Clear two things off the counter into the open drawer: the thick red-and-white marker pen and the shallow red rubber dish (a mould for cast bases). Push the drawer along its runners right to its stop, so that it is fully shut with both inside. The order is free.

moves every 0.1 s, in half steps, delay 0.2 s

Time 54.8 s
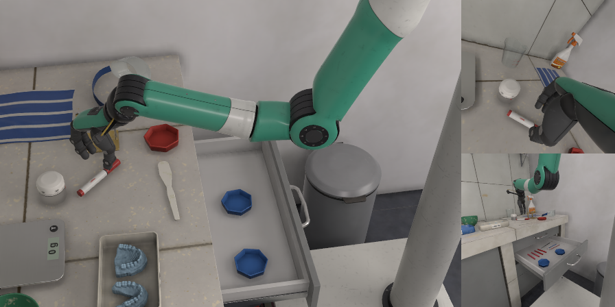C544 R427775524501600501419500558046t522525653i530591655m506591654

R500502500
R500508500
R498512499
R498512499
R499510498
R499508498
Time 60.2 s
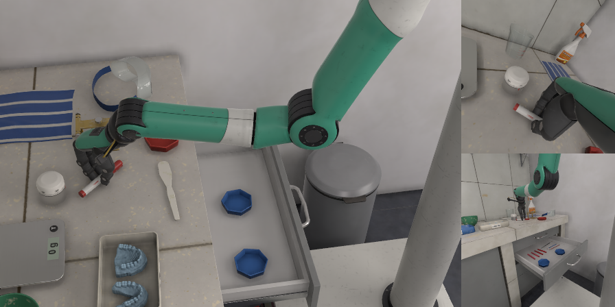C544 R426790524501600501419500558011t522539653i530571654m506571654

hold
R501482498
R502464499
R510450501
R520444504
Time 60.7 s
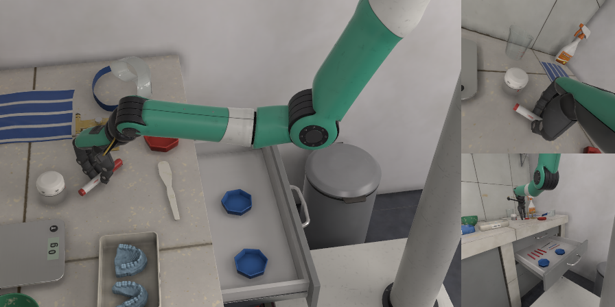C544 R426787524500600501419500558011t522539653i530571654m506571655

R539444510
R558452517
R565470521
R565488526
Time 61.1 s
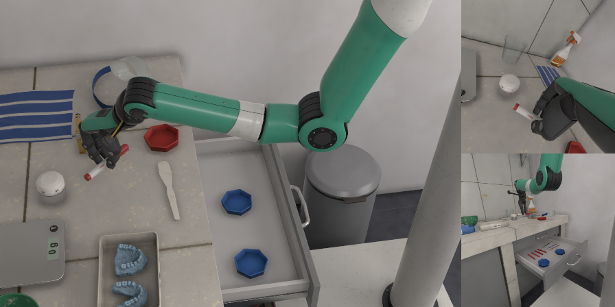C544 R433775525500600501419500558011t522539653i530571654m506571655

R567496535
R568496539
R568496543
R569498548
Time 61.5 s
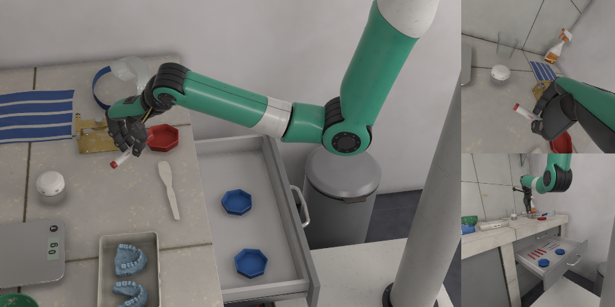C544 R448772532500600500419500558011t522539653i530571654m506571655

R569498548
R567500547
R568502545
R570504544
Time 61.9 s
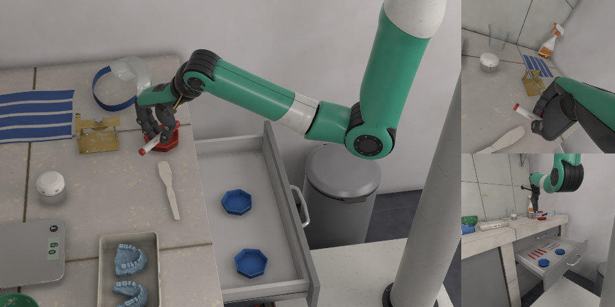C544 R463771542500600500419500558011t522539653i530571654m506571655

R572508546
R571512550
R571516548
R568518545
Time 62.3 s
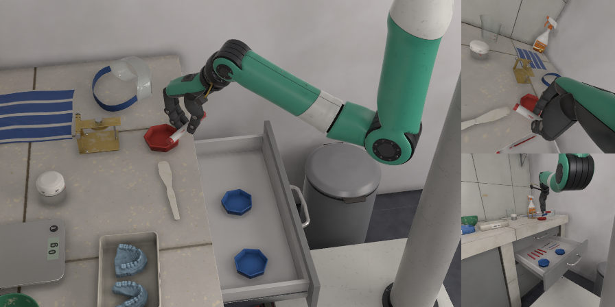C544 R479773553500600500419500558011t522539653i530571654m506571655

R564522538
R558524528
R553530518
R547540510
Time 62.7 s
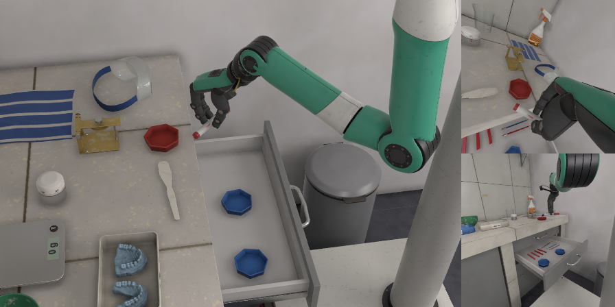C544 R493777562500600500419500558011t522539653i530571654m506571655

R544554505
R541562504
R532566503
R524562503
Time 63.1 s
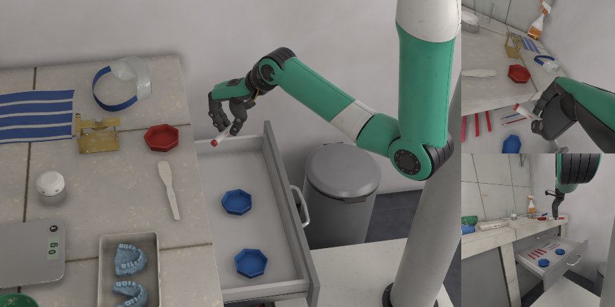C544 R504787565500600500419500558011t522539653i530571654m506571655

R519550499
R513534500
R506516500
hold
